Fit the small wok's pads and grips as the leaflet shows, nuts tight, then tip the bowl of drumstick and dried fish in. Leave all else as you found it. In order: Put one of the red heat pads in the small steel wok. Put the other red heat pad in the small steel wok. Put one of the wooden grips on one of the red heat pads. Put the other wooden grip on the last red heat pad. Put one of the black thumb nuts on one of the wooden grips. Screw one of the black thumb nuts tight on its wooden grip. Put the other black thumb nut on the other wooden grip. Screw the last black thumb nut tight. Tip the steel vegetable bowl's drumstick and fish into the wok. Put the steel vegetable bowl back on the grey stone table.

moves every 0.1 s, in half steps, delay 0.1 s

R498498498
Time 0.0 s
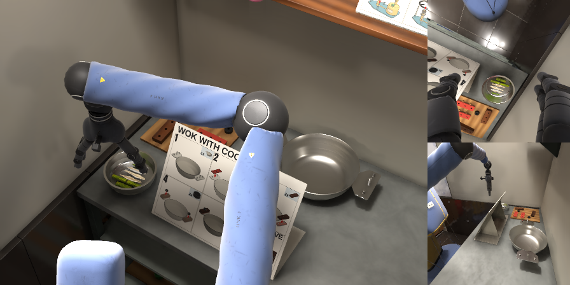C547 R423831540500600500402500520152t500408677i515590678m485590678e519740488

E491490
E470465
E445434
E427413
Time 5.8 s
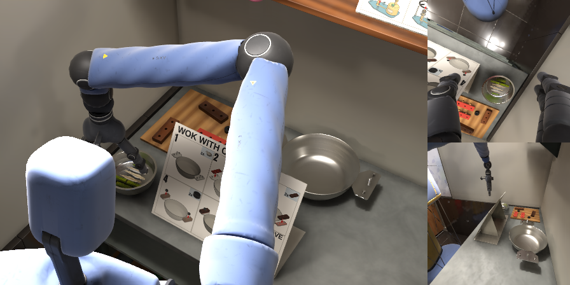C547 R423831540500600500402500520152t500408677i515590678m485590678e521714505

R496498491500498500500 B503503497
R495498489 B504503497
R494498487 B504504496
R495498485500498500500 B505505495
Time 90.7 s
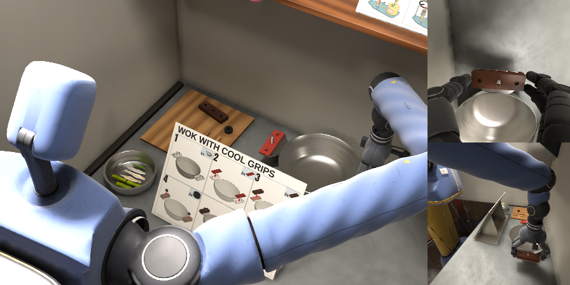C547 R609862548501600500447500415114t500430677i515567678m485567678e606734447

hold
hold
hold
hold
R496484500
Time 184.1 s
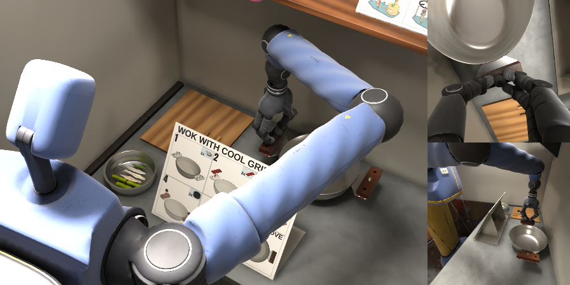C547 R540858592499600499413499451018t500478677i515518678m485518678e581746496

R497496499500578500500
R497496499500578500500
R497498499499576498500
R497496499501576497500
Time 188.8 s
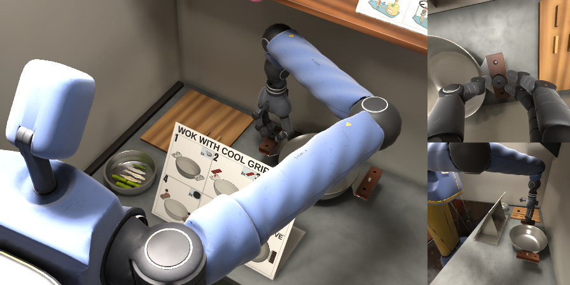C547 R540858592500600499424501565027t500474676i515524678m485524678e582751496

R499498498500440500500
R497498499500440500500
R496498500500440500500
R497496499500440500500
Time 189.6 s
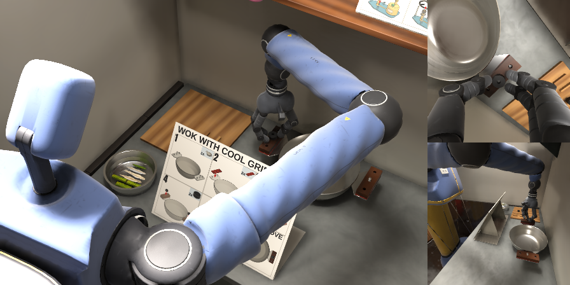C547 R540858592500600499401500484027t500474676i515524678m485524678e581747496

R497498499500440500500
R496498497500440500500
R496496497500440500500
R497496499502440499500
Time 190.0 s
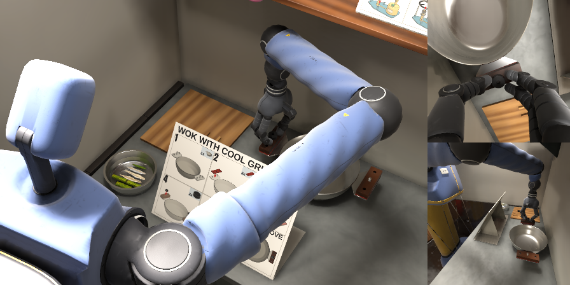C547 R540858592500600499419499441027t500474676i515524678m485524678e581745497

R497496499502440499500
R496496497500456500500
hold
hold
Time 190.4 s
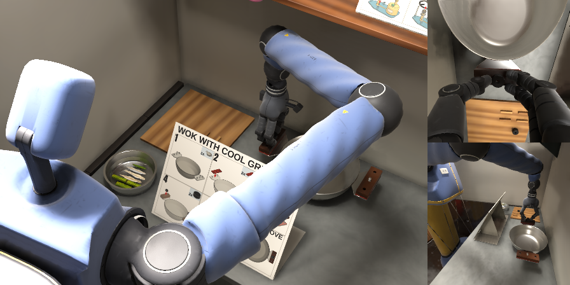C547 R540858592501600499446500416028t500474676i515524678m485524678e580742497

R497498499500500500500
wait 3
Rt500500501i500494500m500495500
Rt500499500
Ri500494500m500495500
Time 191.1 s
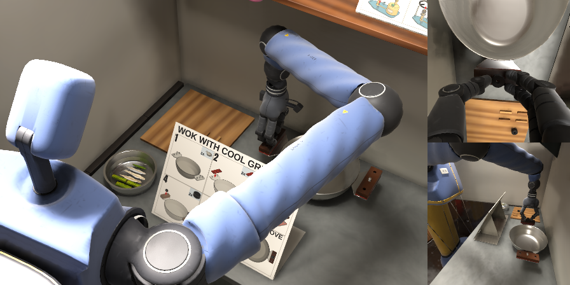C547 R540858592500600499446500416026t500474677i515522678m485522678e580742497

Ri500494500m500495500
R498496501i500494500m500495500
Ri500494500m500495500
Ri500498499m500499499
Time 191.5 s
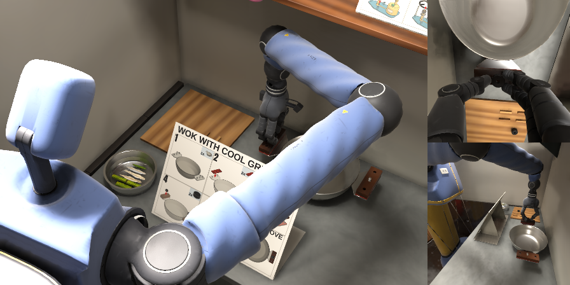C547 R540858592500600499446500416021t500473676i515516679m485517679e580742497

Rt500503499i500497498m500497498
R497498499t500506498i500495497m500496498
hold
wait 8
R497496499500508500500
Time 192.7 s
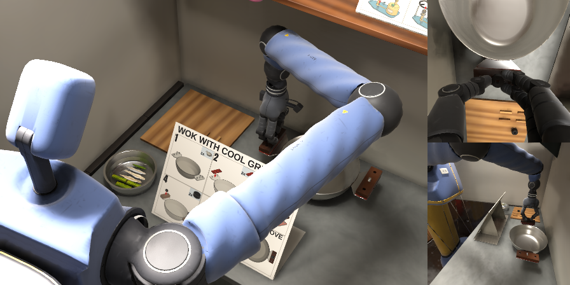C547 R540858592500600499446500416018t500474676i515515678m485515678e580742497

R497496499500536500500
R497496499500564500500
R497496499499576498500
R497496499499578498500
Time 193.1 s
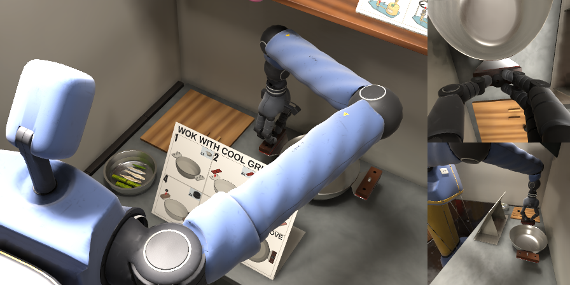C547 R540858592500600499426499433018t500474676i515515678m485515678e581744497

R497496499502578499500
R499496498502578499500
R498496496500578500500
R498498496499578498500m500496499
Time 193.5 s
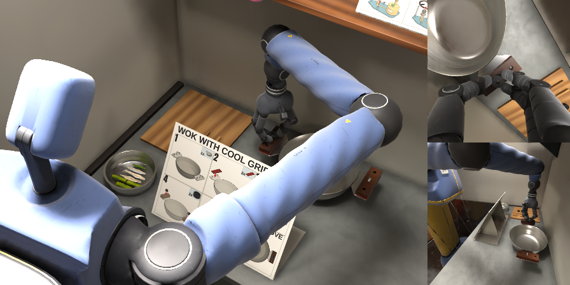C547 R540858592500600500401500486018t500475676i515515678m485515678e582750496

R497496499500482500500
hold
hold
hold
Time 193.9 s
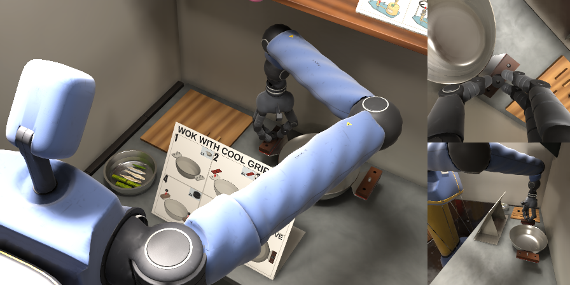C547 R540858592500600499400500494017t500475676i515515678m485515678e582751496

hold
Rt500503500i500497499m500497499
Rt500501500i500499500m500499500
Rt500499500i500501500m500501500
Rt500498500i500502500m500502500
R497498499t500497500i500503500m500503500
hold
Rt500500499
Rt500503500i500506500m500506500
hold
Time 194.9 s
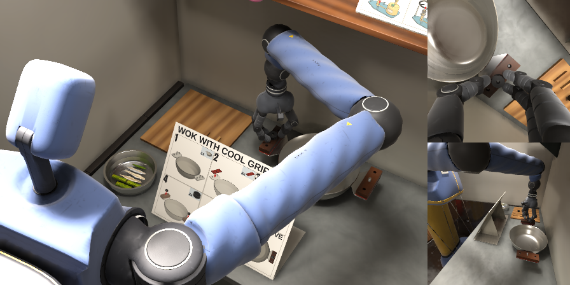C547 R540858592500600499400500494024t500472676i515518678m485519678e582751496

Ri500505500
hold
hold
R497496499500494500500
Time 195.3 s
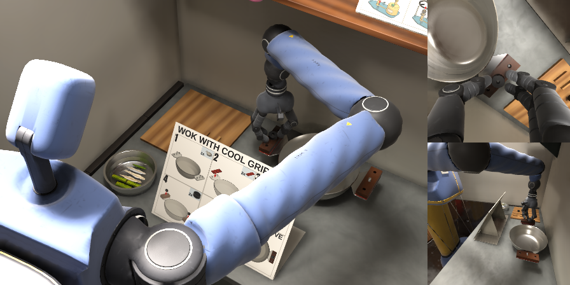C547 R540858592500600499400500494027t500474676i515524678m485524678e582751496

R497496499500472500500
R497498499500450500500
R497498499500440500500
R497498499500440500500
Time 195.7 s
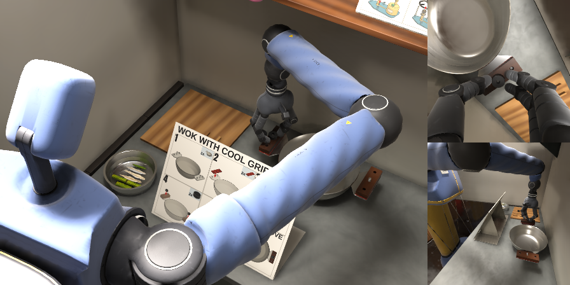C547 R540858592500600499405499468028t500474676i515524678m485524678e582750496

R497496499500440500500
R497496499500446500500
R499496498500468500500t500501501
hold
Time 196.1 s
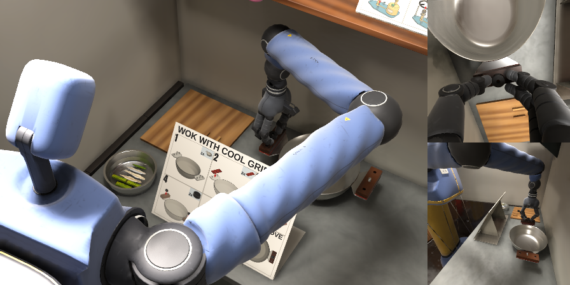C547 R540858593500600499427499432027t500474676i515524678m485524678e581748496

Rt500502500
hold
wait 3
Ri500495500m500494500
hold
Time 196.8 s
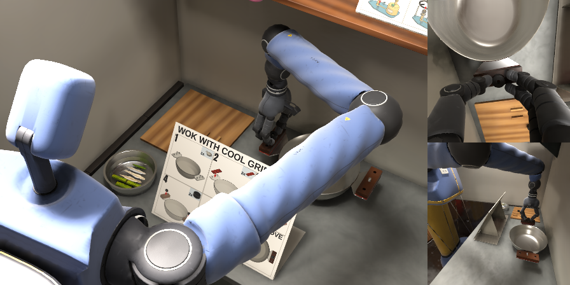C547 R540858592500600499427499431026t500475677i515523678m485523678e581747496

Ri500495500m500494500
Ri500494500m500494500
Ri500495500m500494500
Ri500494500m500499500
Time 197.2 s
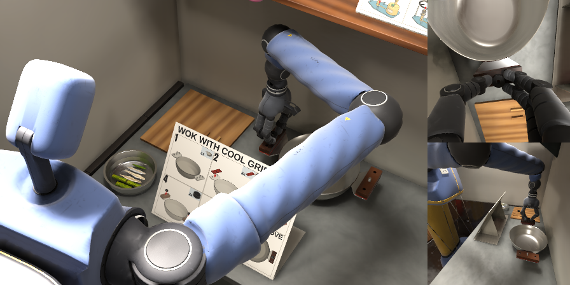C547 R540858592500600499427499431020t500475677i515517678m485517679e581747496

Rt500502499i500499499m500498499
Rt500505498i500497498m500496498
Rt500507498i500496498m500495498
Rt500505499i500497499
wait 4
Rt500505498
hold
Ri500496498
hold
Rm500495498
Rt500506498i500496499
hold
hold
hold
R497496499500510500500
R497496499500518500500
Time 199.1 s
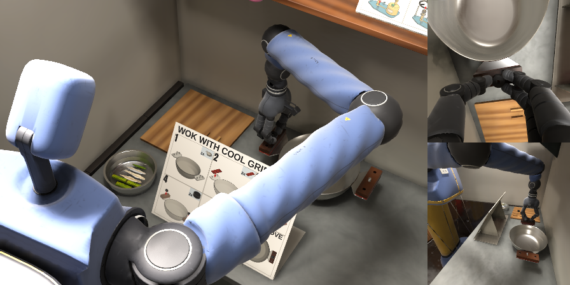C547 R540858592500600499425499433018t500476676i515516678m485516678e581748496

R497496499502520499500
R497496499502522499500
R497496499500522500500
R497496499500520500500
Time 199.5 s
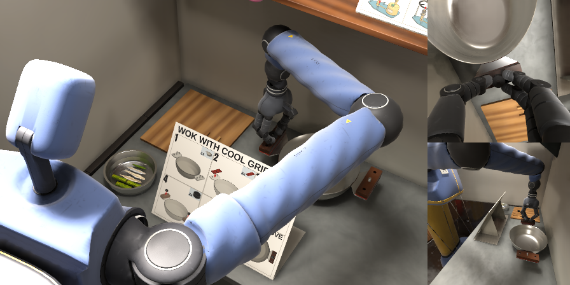C547 R540858592500600500416499446018t500476676i515516678m485516678e582749496

R497496499500520500500
R497496499500522500500
R497496499500522500500t500504499i500497499m500496499
R496496497499520498500
